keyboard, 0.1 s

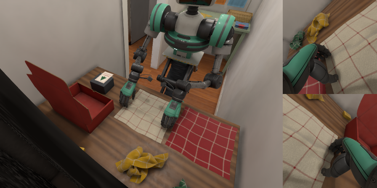R -50 675 611, -1 100 -1, -52 -2 -86, 65, tips 15 7 124, 21 87 125, 4 87 125, -13 87 122, -27 90 109. L 169 674 475, -1 100 -1, 51 2 86, 65, tips 15 -7 124, 20 -86 125, 4 -87 126, -13 -87 121, -28 -90 109. Base. Camera 694, 3 70 71, 100 -4 0

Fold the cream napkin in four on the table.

R> w1 L> d1 f1 w1
